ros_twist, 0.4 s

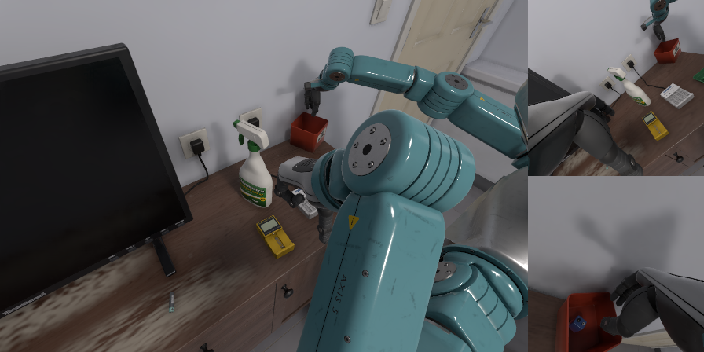R 737 -38 142, 0 0 -100, 92 -40 0, 33, tips 15 23 124, 21 70 125, 4 70 125. L 356 357 284, 0 0 -100, -100 -3 0, 67, tips 15 9 124, 15 -102 125, 6 -44 75. Camera 200 532 610, 57 -39 -73, -56 -83 0

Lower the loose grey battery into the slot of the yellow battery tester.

right_twist: {linear: {x: 0.000, y: 0.000, z: 0.000}, angular: {x: 0.00, y: 0.00, z: 0.00}}
right_gripper: {position: 0.032}
right_thumb: {thumb_x: 0.000, thumb_y: 0.000, thumb_z: 0.000}
right_index: {index_x: 0.000, index_y: 0.000, index_z: 0.000}
right_middle: {middle_x: 0.000, middle_y: 0.000, middle_z: 0.000}
left_twist: {linear: {x: 0.026, y: 0.069, z: -0.070}, angular: {x: -0.01, y: 0.00, z: 0.34}}
left_gripper: {position: 0.039}
left_thumb: {thumb_x: 0.001, thumb_y: -0.036, thumb_z: -0.023}
left_index: {index_x: 0.002, index_y: 0.044, index_z: -0.036}
left_middle: {middle_x: 0.000, middle_y: 0.000, middle_z: 0.000}
